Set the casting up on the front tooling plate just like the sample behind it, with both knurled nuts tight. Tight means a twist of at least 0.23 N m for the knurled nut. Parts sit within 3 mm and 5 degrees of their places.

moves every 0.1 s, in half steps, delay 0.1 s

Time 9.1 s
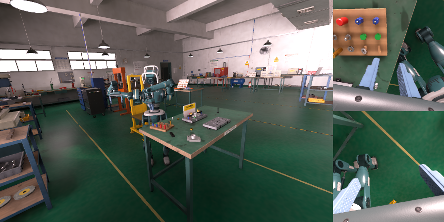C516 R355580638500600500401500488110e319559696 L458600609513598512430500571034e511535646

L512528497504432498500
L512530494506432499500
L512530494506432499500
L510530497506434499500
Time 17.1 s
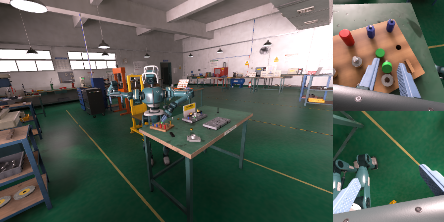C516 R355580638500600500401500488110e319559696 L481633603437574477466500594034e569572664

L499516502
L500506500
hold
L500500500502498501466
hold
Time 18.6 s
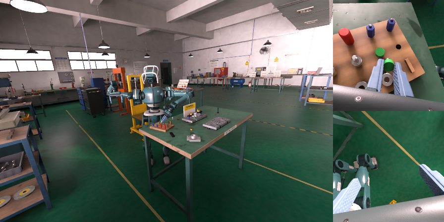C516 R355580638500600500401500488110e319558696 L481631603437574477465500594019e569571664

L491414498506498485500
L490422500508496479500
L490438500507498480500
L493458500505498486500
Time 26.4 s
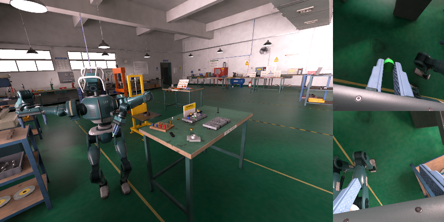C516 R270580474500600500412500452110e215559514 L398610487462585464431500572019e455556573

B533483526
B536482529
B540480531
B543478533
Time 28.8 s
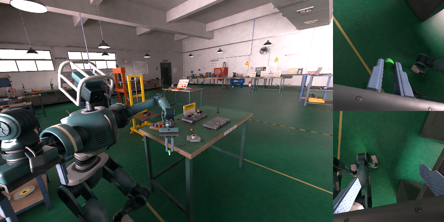C516 R420580322500600500470500405110e353559313 L503610420498585447400500504019e485556521

B570467555
B569467554
B569466554
B569466553
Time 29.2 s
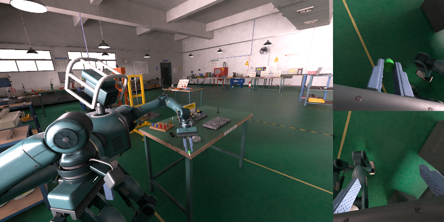C516 R464580307500600500486500401110e399559287 L530610418506585448401500488019e496556514

B567467552
B566468551
B564469549
B563470549
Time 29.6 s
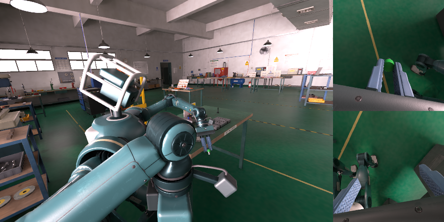C516 R507581299500600500501500400110e446559270 L555610418514585449404500473019e507556509

B561471548
B559471546
B557472544
B555473543
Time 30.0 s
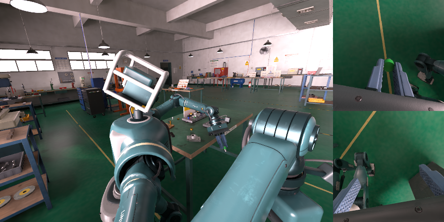C516 R548580298500600500515500401110e491559261 L579610423521585452408500460019e518556506

B553474541
B550475539
B548476537
B545477536
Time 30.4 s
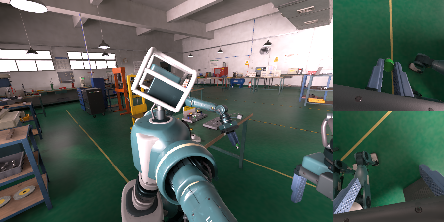C516 R582580302500600500527500404110e531559258 L598610430527585455414500449019e528556505

B542478533
B538480531
B536482528
B533483526
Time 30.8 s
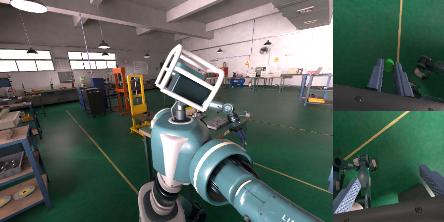C516 R610581308500600500536500407110e563559259 L613610437531585457419500441019e535556505

B530485523
B526486521
B523488518
B520489516
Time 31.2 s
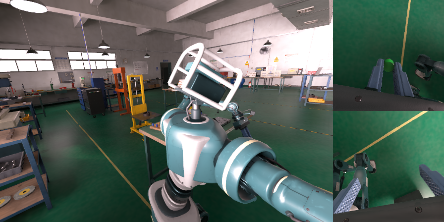C516 R629580314500600500543500410110e586559262 L623610443534585460424500435019e541556505

B517491513
B513493511
B510495508
B506497505
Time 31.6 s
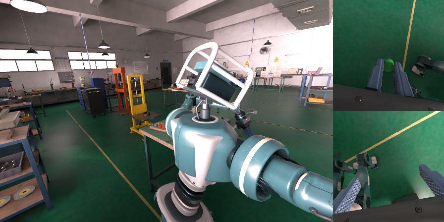C516 R641581319500600500547500412110e599559264 L629610447536585461427500432019e544556505

hold
B503498503
B509496510
B518494519
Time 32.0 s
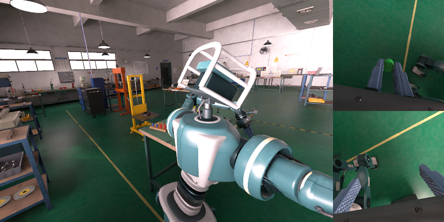C516 R643580320500600500548500412110e603559265 L630610448536585462427500431019e545556506

B526491528
B534488537
B541486544
B547484551
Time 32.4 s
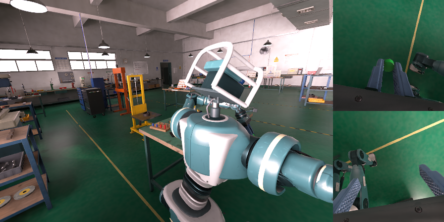C516 R657580330500600500554500416110e622559273 L635610457539585465433500426019e546556508

B553483557
B557482562
B562481567
B565479571
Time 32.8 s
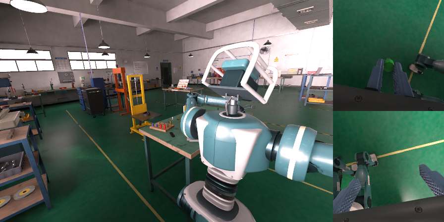C516 R686580356500600500567500426110e660559293 L643610477544585471446500416019e547556513

B568479573
B570479576
B570479576
B569478576
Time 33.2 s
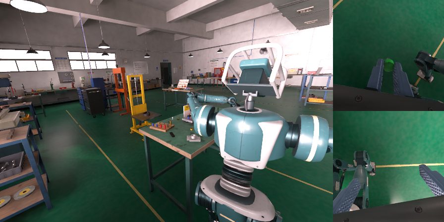C516 R717581396500600500581500442110e704559329 L649610505549585481465500406019e547556520

B568479573
B565480570
B561481566
B557482563
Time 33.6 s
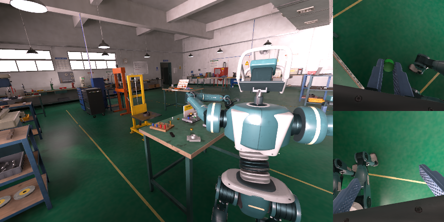C516 R738581442500600500592500461110e740559374 L648610534552585492486500401019e546556526

B552483556
B545485549
B539486543
B532489535
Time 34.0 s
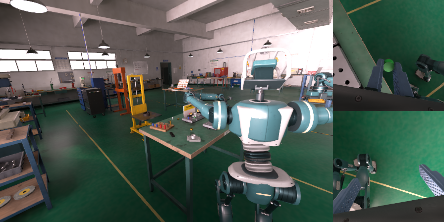C516 R747581481500600500597500477110e761559414 L643610556553585501503500400019e543556531

B524491527
B516494518
B508497510
B508500508
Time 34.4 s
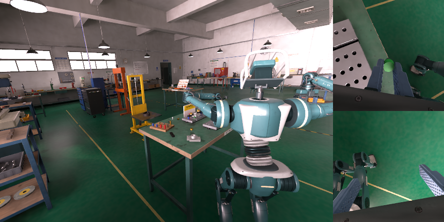C516 R750581500500600500599500485110e769559435 L639610567552585506511500401019e542556534

B517503518
B533506535
B546508550
B554510558
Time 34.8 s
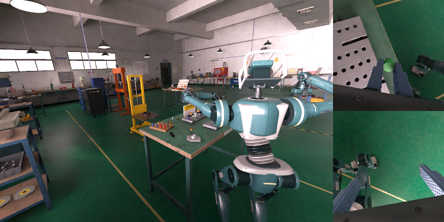C516 R747580513500600501600500490110e769559450 L633610573552585509517500401019e538556535

B552510557
B544508548
B531505533
B514502515
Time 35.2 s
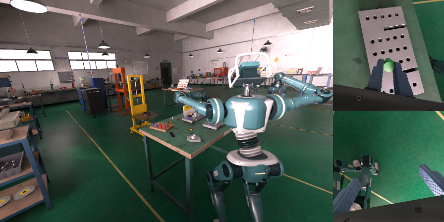C516 R733581553500600500600500507110e766559493 L611610594550585517532500405019e523556540

hold
L502496497502500501500
hold
hold
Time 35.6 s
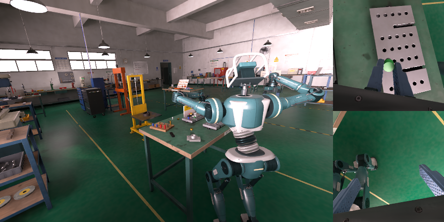C516 R730580558500600500600500509110e765559500 L607610596549585519535500406019e521556541

hold
hold
B500500499
B496504494
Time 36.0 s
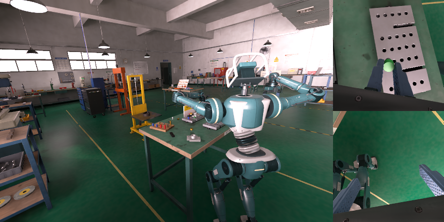C516 R730580558500600500600500509110e765559500 L607610596549585518535500406019e521555541

B489511484
B485516477
B486515478
B493508489
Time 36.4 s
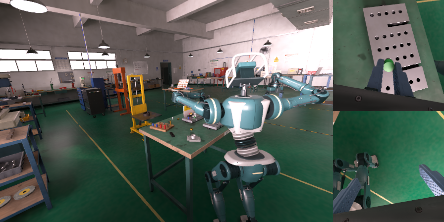C516 R730580548500600500600500504110e762559490 L609610592550585516530500405019e520556541

hold
hold
hold
hold
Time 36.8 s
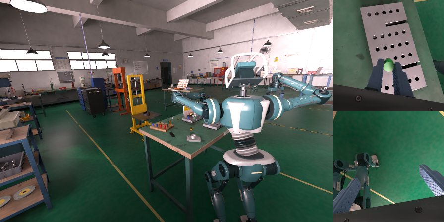C516 R729580546500600500600500503110e760559486 L609610592550585515529500404019e520556541

hold
hold
L506508495497498508500
L514518491495498516500
L525530484492496527500
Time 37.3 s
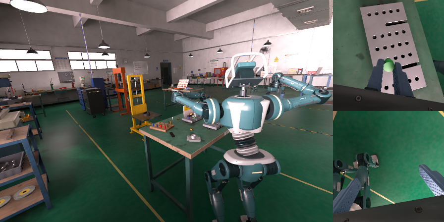C516 R729580546500600500600500503110e760559486 L609610591549586515530500404019e520555542

L533538480490496533500
L535540476488494536500
L535540476487494538500
L532542477487494538500
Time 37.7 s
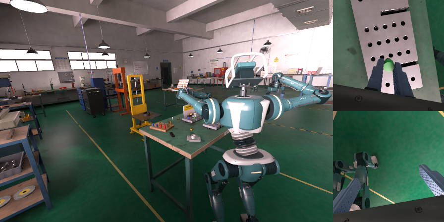C516 R729580546500600500600500503110e760559486 L616618587528595510532500405019e534550550

L532546477488496536500
L524548481490496527500
L517544488492498517500
L508528493497498508500
